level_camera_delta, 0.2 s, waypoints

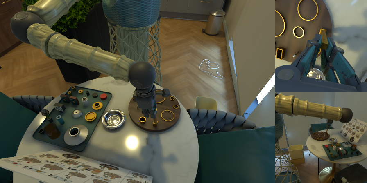R 39 555 404, 14 99 9, -26 13 -96, 11. Camera 1431, -2 72 69, 100 3 0

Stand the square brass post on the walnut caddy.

R497500500500500500496
